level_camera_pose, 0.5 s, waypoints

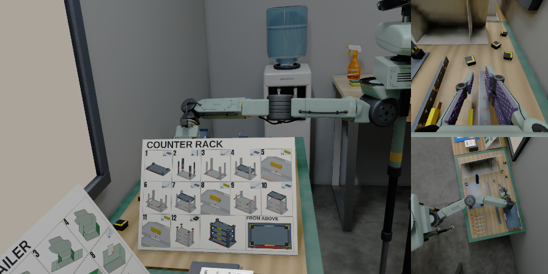R -119 538 1261, -14 57 -81, -98 0 17, 24. Base. Camera 627, -2 33 94, 100 7 0
R470634565486557419402500517024 B500500500

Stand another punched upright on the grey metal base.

R470646565484558420402500519015
